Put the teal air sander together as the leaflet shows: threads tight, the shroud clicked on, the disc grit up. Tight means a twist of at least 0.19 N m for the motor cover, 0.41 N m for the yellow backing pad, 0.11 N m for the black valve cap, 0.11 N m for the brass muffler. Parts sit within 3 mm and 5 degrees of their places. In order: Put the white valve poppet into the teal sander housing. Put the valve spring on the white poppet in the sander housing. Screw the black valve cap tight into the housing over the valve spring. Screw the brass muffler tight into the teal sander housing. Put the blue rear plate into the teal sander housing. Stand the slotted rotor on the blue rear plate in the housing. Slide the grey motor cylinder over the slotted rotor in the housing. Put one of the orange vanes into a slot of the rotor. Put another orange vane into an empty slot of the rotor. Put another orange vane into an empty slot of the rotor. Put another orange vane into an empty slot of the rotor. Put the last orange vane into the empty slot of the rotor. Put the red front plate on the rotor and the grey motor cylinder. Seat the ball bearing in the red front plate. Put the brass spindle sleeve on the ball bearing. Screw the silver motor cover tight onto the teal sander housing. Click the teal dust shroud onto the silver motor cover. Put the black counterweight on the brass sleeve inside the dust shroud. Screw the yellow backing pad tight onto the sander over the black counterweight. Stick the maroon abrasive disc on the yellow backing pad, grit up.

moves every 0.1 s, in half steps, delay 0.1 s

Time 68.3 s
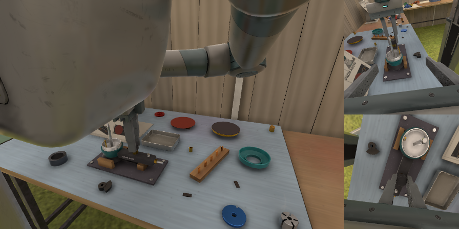C525 R467587375501600500520500598026e551516380 L416575387584541464461499408128e315480385

R501498496500542500500
R501498496500532500500
hold
hold
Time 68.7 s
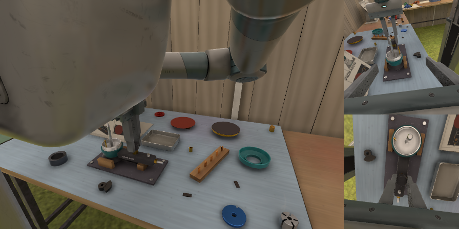C525 R467587375501600500539500592026e552520378 L416575387584541464461499408128e315480385

hold
hold
hold
R501498496500516500500
R501498496500548500500
